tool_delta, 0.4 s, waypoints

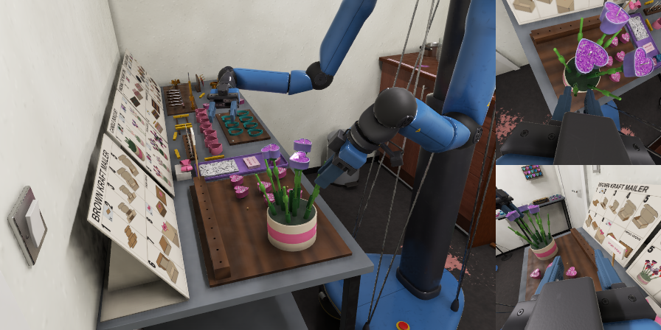R -109 422 1101, -8 29 -95, -100 0 8, 57. L 145 435 723, -50 81 30, 34 -13 93, 26. Base. Camera 660, -3 48 88, 100 6 0

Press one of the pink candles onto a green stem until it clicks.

R521500494 L513503482500498500500 B500500500
